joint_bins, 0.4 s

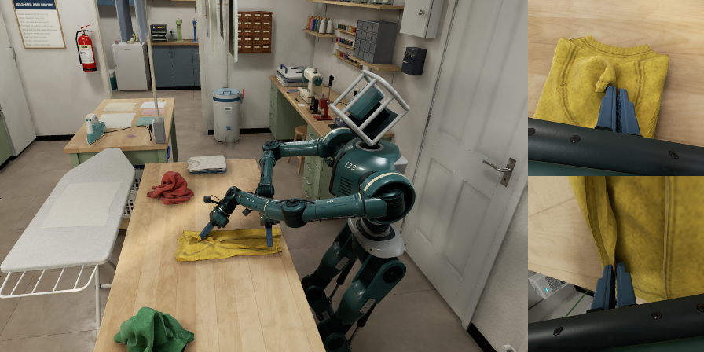R joints 77 31 -96 106 85 -47 73, 400 34 903, -1 57 -82, 0 -82 -57, 5. L joints 75 -12 -91 42 33 -71 61, 661 -46 912, 67 20 -71, 0 -96 -27, 3. Torso joints 417. Base. Camera 639 1154 1790, -16 -88 -46, -99 17 2

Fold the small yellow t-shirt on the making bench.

128 128 128 128 128 128 128 46 128 128 128 128 128 128 128 47 128 128 128 128
